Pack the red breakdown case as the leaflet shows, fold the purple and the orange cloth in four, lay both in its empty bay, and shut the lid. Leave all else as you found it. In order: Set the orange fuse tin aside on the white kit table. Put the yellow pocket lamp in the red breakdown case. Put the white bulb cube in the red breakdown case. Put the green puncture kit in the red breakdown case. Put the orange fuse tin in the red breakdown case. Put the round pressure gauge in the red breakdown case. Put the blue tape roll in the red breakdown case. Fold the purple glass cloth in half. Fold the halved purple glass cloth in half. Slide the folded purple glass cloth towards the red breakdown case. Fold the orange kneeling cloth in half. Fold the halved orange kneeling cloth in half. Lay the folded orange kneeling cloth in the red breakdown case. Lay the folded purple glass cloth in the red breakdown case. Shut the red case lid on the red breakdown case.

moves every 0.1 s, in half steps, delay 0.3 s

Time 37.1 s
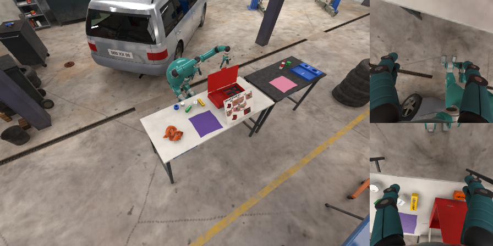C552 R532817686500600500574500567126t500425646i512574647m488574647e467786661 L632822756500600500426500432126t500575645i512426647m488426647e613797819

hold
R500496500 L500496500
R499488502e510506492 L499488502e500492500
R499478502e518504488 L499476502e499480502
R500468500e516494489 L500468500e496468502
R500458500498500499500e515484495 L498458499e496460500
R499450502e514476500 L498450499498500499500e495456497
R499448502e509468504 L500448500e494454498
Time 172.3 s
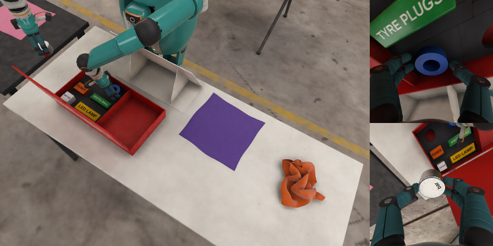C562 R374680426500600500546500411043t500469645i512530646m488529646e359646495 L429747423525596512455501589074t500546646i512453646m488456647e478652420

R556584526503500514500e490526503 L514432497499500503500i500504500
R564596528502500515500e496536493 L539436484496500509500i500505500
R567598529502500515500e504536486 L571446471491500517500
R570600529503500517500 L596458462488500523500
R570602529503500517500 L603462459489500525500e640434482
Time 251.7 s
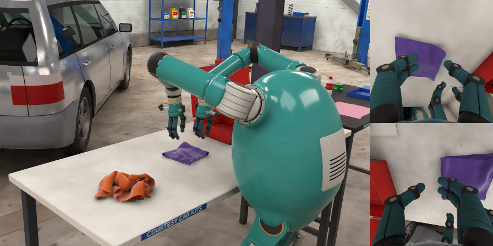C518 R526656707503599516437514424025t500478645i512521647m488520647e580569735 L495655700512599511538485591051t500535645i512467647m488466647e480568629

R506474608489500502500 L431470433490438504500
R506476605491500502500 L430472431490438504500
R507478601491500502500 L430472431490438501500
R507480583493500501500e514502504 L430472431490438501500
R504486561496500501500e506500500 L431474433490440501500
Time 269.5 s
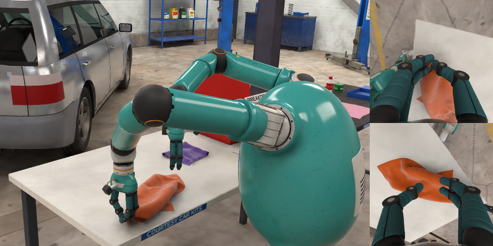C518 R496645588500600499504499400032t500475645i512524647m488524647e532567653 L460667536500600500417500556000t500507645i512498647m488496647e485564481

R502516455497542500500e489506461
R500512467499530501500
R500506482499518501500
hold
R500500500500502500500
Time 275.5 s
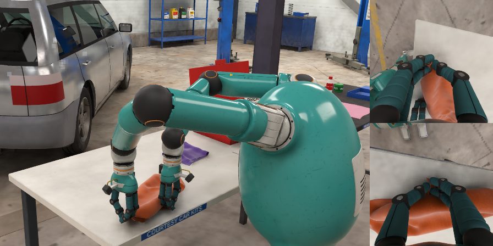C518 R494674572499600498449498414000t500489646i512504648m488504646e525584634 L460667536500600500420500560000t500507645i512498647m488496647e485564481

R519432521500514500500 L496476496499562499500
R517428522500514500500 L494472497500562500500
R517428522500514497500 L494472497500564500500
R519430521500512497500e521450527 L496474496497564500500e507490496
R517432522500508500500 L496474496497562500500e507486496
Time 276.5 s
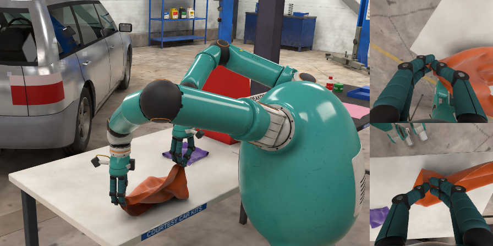C518 R503638584498600498432497427000t500489646i512504648m488504646e534557650 L458652534499600499519501598000t500506645i512499646m488496647e489560476

R518430526t500525484i500478487m500483490e533460522 L508440512500544500500
R517430525m500490494 L513422521500526500500
R517430528 L518408526
R518434529501498499500 L522404531
R517438528e516488512 L522404534e506466516
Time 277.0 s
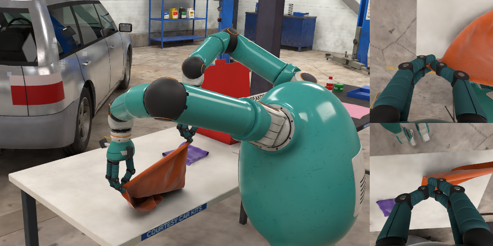C518 R507619590498600498432497427000t500499642i512501646m488494641e542547658 L458640536498600499566502575000t500506645i512500646m488497647e492558474

R517440525503500500500e532470514 L524402535e504462523
R516444526 L525404537e503464524
R517442525503500503500t500520487 L526410535501498501500
R517444525503500503500 L525418534
R517446525504500502500 L525422534503500503500
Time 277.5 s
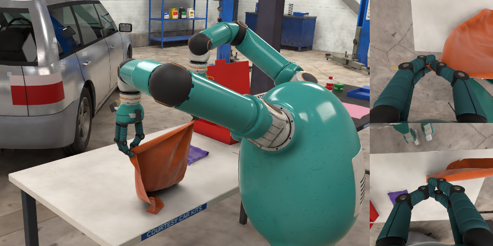C518 R512602598498600499432498427000t500500642i512501646m488494642e550540664 L464615544498600499568502573000t500506645i512500646m488496647e494550477

R517444525504500502500m500489494 L524422535
R517446525503500503500 L525422537503500503500
R517448525 L526426535503500503500e508466527
R514456522501500501500 L522436531503500503500e511466525
R509468516503500500500m500489493 L516450523503500503500
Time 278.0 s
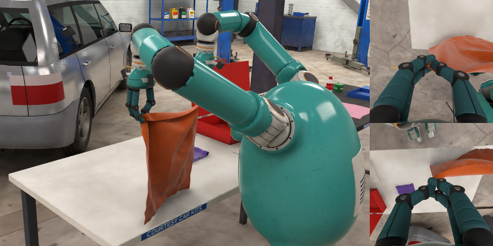C518 R516586605495600502432498426000t500500642i512501646m488495642e559533667 L470592554496600501568502574000t500506645i512500646m488496647e495542483

R504484507 L509472513
L503492503
hold
hold
hold
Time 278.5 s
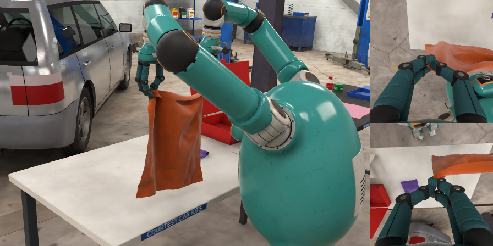C518 R520576610494600503432498426000t500500642i512501646m488494642e565531669 L475576561493600503567503574000t500506645i512500646m488496647e496535489

hold
hold
hold
hold
hold
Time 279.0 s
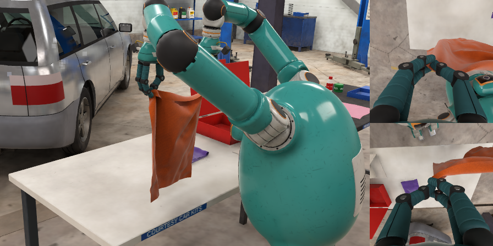C518 R520576610494600503432498426000t500500642i512501646m488494642e564531669 L475576561493600503567503574000t500506645i512500646m488496647e496535489

hold
hold
hold
hold
hold
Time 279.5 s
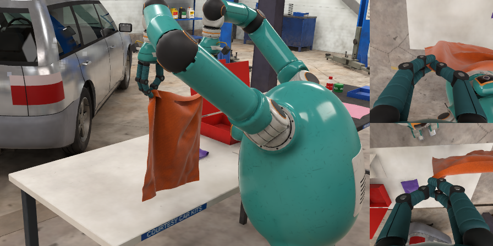C518 R519576610494600503432498426000t500500642i512501646m488494642e564531669 L475576561493600503567503574000t500506645i512500646m488496647e496535489

hold
hold
hold
hold
hold
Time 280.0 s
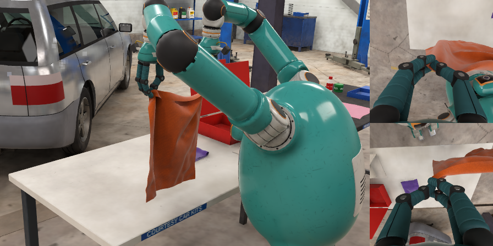C518 R519576610494600503432498426000t500500642i512501646m488494642e564531669 L475576561493600503567503574000t500506645i512500646m488496647e496535489

hold
hold
hold
hold
hold
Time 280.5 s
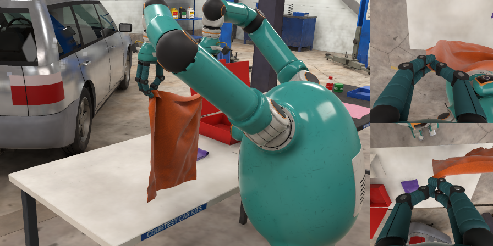C518 R519576610494600503432498426000t500500642i512501646m488494642e564531669 L475576561493600503567503574000t500506645i512500646m488496647e496535489

hold
hold
hold
hold
hold
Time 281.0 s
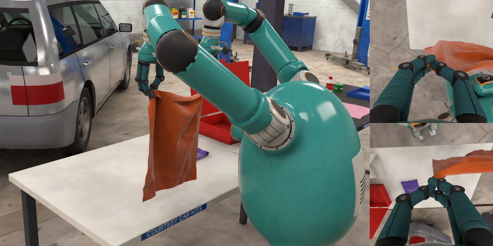C518 R519576610494600503432498426000t500500642i512501646m488494642e564531669 L475576561493600503567503574000t500506645i512500646m488496647e496535489

hold
hold
hold
hold
hold
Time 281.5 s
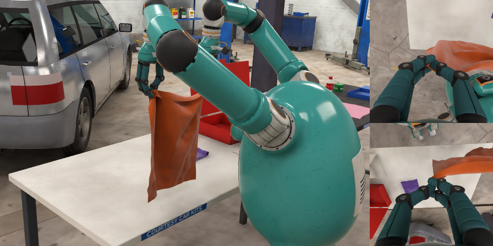C518 R519576610494600503432498426000t500500642i512501646m488494642e564531669 L475576561493600503567503574000t500506645i512500646m488496647e496535489

hold
hold
hold
R491522511 L490522509
R481544520 L476544519
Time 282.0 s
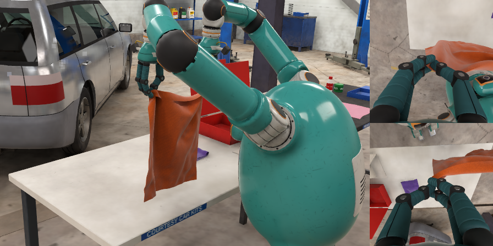C518 R519576610494600503432498426000t500500642i512501646m488494642e564531669 L475576561493600503567503574000t500506645i512500646m488496647e496535489

R470558532501500501500e493526522 L464560529500500500500
R461560540e493528522 L458560537503500503500
R457558544503500503500e490532522 L455558540
R454552544501500504500e490530519 L454552544503500503500
R452554546503500503500 L452554546506500503500e478512544
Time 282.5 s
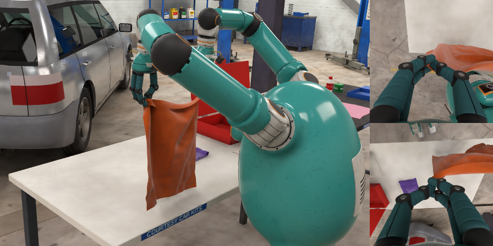C518 R514586615493600504432498426000t500500642i512501646m488494642e563534672 L469586566493600503567503574000t500506645i512500646m488497647e493537492

R451554547504500504500 L451554547
R451552547 L451550547504500504500
R452552546503500503500 L452552546504500504500
R452552546504500504500 L454552547504500504500
R451552544e487528506 L451554547504500504500
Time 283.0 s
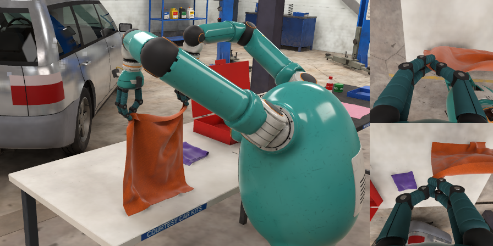C518 R501600627490599506433498426000t500500642i512501646m488495642e559543677 L456601578491599506568502574000t500506645i512500646m488497647e487541503

R452552546504500504500e487528504 L452554546504500504500
R452552546504500504500e484530503 L452552546504500504500
R452552546e484532503 L452550548504500504500
R451552547503500503500 L451552547503500503500
R451538547505500506500 L451538547507500505500
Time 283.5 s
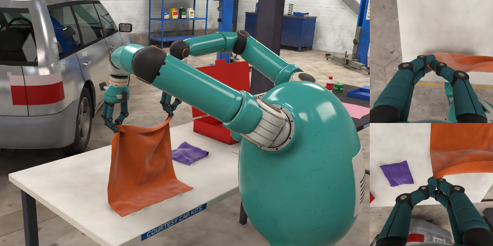C518 R488615639487599509433498426000t500500642i512501646m488495642e555552679 L443615590487599508567503574000t500506645i512500646m488497647e480548516

R454534544505500506500 L454534544507500505500
R455526540507500507500 L455526543505500506500
R457520542507500507500 L457522542507500507500
R455516543507500507500 L457518542508500509500
R457516542507500507500e486514491 L457516542507500507500
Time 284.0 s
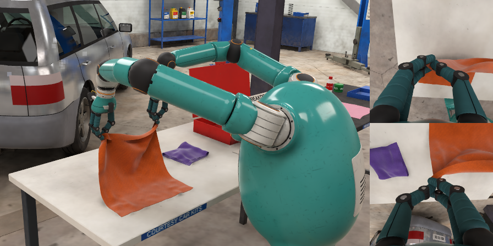C518 R474626651484598512433498426000t500501642i512501646m488495642e550560679 L429626602484598512567502574000t500506645i512500646m488497647e476558530

R461512538507500507500e488510489 L461512538505498506500
R466510531505500506500e489510491 L467510532505498506500
R481508517 L482506519504500504500
hold
L497496500
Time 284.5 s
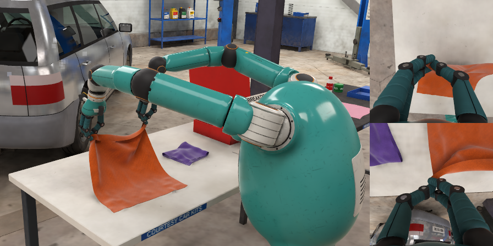C518 R463630662478596518433498426000t500501642i512501647m488495642e547565677 L418630613478596517567502574000t500506645i512499646m488497647e476567544

hold
hold
hold
hold
hold
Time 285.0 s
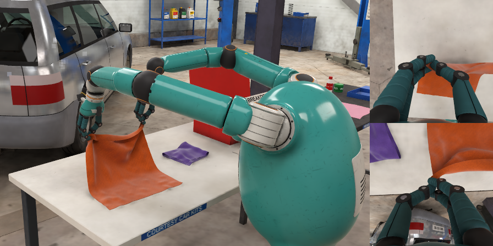C518 R461631664477596518433498426000t500501642i512501647m488495642e545566676 L416631614477596518567502574000t500506645i512499646m488497647e477569546

L500498500
hold
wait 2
R517504480494502497500 L515502481496502496500
R535508458490504492500 L529508460489506491500
R547512442489506488500 L538514444486508488500
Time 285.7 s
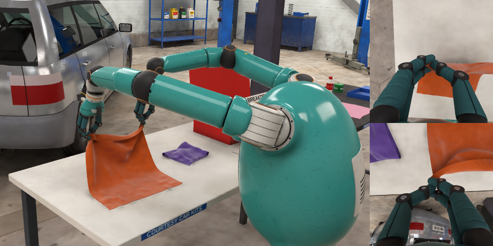C518 R461631664477596518433498426000t500501642i512501647m488495642e545566676 L416631614477596518567502574000t500506645i512499646m488497647e477569546

R551518438488508487500 L543522440485508484500
R551528438486506488500e503502503 L543534443488506487500e494490457
R550540442489504491500 L541548447489504491500
R545550446492504491500 L538554452492504494500
R542558448492504491500 L536560454493504493500
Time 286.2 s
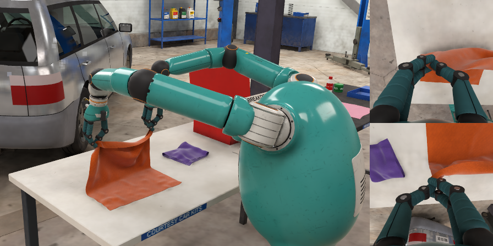C518 R472634651486598511429498429000t500501642i512501646m488495642e547566677 L425635602488599510571502570000t500506645i512499646m488497647e475566538

R542560451492504494500 L535558455493504493500
R542558451492504494500 L535558455492502494500
R544560450492504494500e492524497 L536560457492502494500
R542558454493502493500e490522495 L533556459493504493500
R537554461495502494500 L526550466
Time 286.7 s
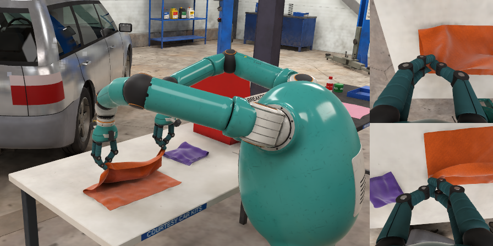C518 R485649636493600504426497432000t500501642i512501646m488495642e546571678 L436651589494600503574503567000t500506645i512499646m488497647e473567527

R529546469 L518540473497502497500
R521538476497502500500 L515532478
R519536480 L514534479
R519536483499500499500 L514534479
R519536483 L514534479
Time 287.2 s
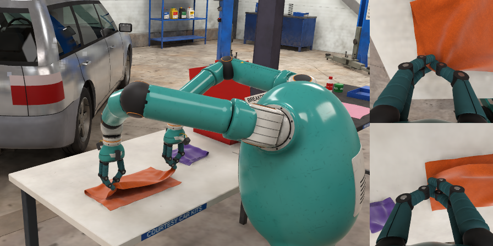C518 R495663626498600499425498434000t500501642i512501646m488495642e544577678 L444664580498600499575502566000t500506645i512499646m488497647e472572521

R519536483 L512532481
R516530485 L511528482e500504494
R510518491 L506518489
R503506497
R500502500
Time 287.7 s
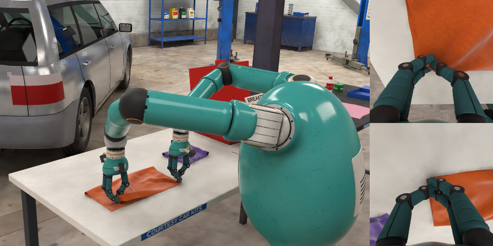C518 R500673621499600499425498434000t500501642i512501646m488495642e543583676 L447673575498600499575502566000t500506645i512499646m488497647e472575517

hold
L500502500
hold
Rt500515490i500482489m500493495 Lt500477486i500517489m500521488
Rt500498498i500499496m500508501 Lt500495495i500500496m500503495
Rt500480503i500514499m500521504 Lt500515500i500480500m500483499
Rt500473504i500521500m500526504 Lt500523501i500478500m500480499
Rt500468505i500527501m500524505 Lt500527502i500472501m500475500
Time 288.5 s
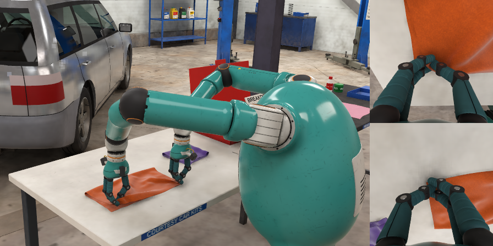C518 R501674620498600498425498434000t500501642i512501646m488495642e542585676 L448674574498600499575502566000t500506644i512499646m488496647e472575517

Rt500475503i500522501m500524504 Lt500515502i500483501m500484501
Rt500491501i500511501 Li500492501m500493501
Rt500499501i500504501m500508501 Lt500500501m500499500
Lt500499500
Rt500502500i500499500 Li500501500
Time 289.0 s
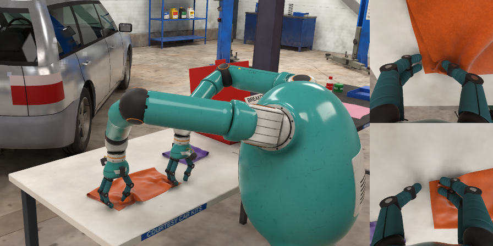C518 R501674620498600498425498434039t500469645i512527646m488523646e542584676 L448674574498600499575502566041t500530645i512472646m488472646e472575517

hold
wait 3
R500488500 L500488500
R500466500 L500464500
R501448499e506462503 L503444503
R503442494 L508438506
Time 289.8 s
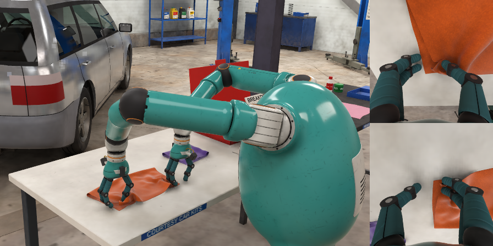C518 R501674620499600498425498434040t500471646i512529647m488528647e542584676 L448674574498600498575502566040t500529646i512472647m488472646e472575517

R505442479501496501500 L519442521499494499500
R508446455503488503500 L536446543497486497500
R514452428506480503500 L552452564494480497500
R519456408507476505500 L564458580493476495500e509474573
R521458398505474506500 L570462587493476493500e511476581
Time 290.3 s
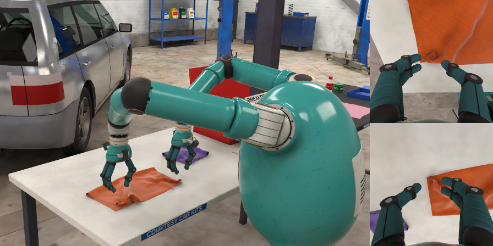C518 R502660617497600499426497432040t500471646i512528647m488528647e543576676 L451660577499600498573502568040t500529646i512472647m488472646e473568515

R518462398504474504500e463468426 L571464584496476493500e514482579
R516468410504478504500 L563468573495478494500
R512472433503484506500 L547472558496482496500
R509486457500490503500 L531486537499490496500
R504494483
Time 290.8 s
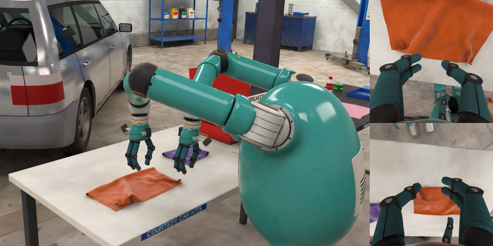C518 R507649592493600503444498417040t500471646i512528647m488528647e535568660 L468649599505600494557502582040t500529646i512472647m488472646e475562534

R500500497500498500500 L503498503
R499500501 L500500500
hold
B501501498
B505506493
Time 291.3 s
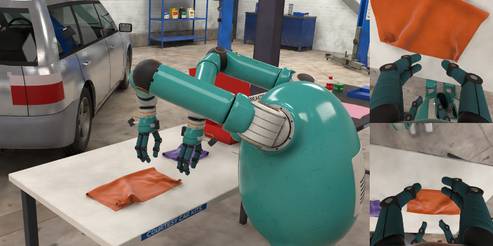C518 R509646584490599503449498414040t500471646i512528647m488528647e532565652 L473646606507599493552502586040t500529646i512472647m488472646e477560541

B511513486
B516520479
B521525473
B524529468
B527532465
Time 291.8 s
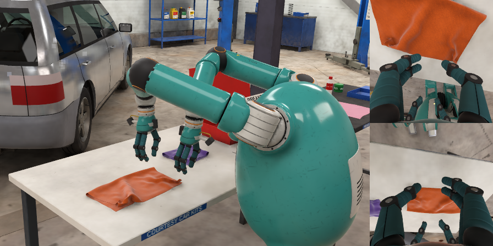C518 R505645585490599503447497415040t500471646i512528647m488528647e531565652 L470645607507600493554502584040t500529646i512472647m488472646e474560542

B528533463
B528533463
B527531465
B524528468
B521524472
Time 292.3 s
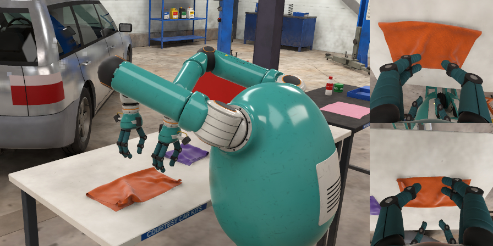C518 R487646588491599505436498423040t500471646i512528647m488528647e522565651 L455646614506600492564502576040t500529646i512472647m488472646e452560548

B517520478
B511514485
B505507492
hold
hold
